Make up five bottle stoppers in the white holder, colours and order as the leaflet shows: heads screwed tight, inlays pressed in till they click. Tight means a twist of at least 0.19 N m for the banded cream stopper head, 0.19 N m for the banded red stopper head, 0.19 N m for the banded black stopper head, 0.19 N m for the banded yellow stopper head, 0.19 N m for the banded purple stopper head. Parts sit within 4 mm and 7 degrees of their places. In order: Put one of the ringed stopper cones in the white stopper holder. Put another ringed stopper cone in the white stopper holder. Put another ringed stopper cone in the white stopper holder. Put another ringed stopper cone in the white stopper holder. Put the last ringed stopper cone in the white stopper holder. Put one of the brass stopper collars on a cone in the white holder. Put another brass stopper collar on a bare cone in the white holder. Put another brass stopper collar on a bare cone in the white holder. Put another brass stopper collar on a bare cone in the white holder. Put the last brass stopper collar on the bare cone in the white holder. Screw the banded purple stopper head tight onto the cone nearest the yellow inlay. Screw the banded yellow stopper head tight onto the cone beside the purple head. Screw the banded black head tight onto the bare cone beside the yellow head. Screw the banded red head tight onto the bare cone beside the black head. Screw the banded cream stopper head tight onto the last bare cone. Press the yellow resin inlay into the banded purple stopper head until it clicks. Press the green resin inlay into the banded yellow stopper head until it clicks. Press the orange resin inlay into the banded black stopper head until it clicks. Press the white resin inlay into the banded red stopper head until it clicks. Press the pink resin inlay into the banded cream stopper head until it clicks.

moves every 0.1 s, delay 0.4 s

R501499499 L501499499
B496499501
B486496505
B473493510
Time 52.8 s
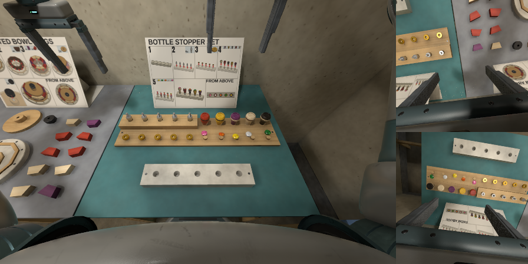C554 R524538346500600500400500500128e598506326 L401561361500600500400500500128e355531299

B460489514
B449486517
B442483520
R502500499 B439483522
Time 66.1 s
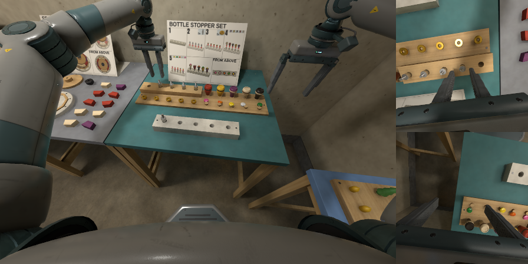C554 R587583360499600500401499513128e643528296 L447595410500600499401500513041e404535336

L500509498
L500519498
L500527498
L500529498
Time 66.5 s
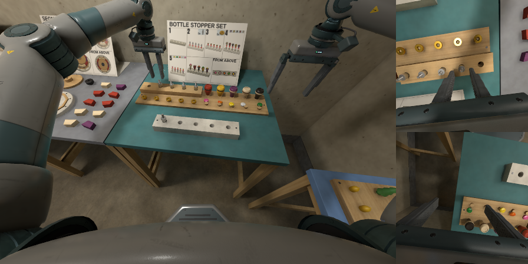C554 R587583360499600500401499513128e643528296 L447596410500600500401500513041e404535336

L500525498
L500518499
hold
L499505499
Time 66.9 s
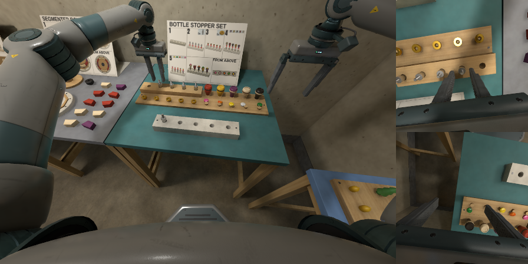C554 R587583360499600500401499512128e643528297 L447603410500600500401500513041e403539336

hold
L499500498500500500460
hold
hold
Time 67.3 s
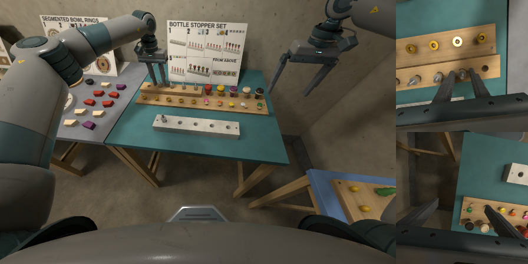C554 R587583360499600500401499512128e643528296 L447607410500600500401500513041e403542336

hold
hold
hold
L500494499
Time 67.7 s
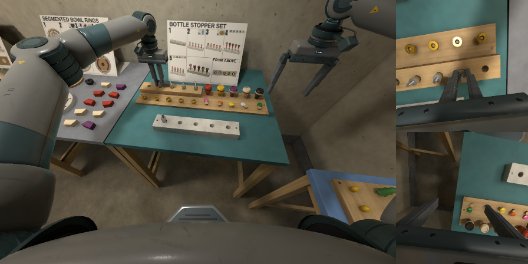C554 R587583360499600500401499512128e643528296 L447608410500600500401500513022e403542336

L500488499
L500480499
L500474497
L503469490
L508467481
L516473465
L523482450
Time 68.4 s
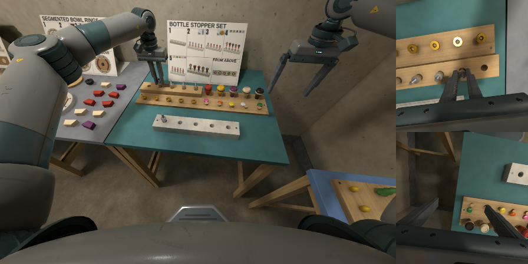C554 R587583360499600500401499512128e643528296 L447603410500600500401500513022e403539336

L528492439e477492489
L530496434
L531499432
L531500432
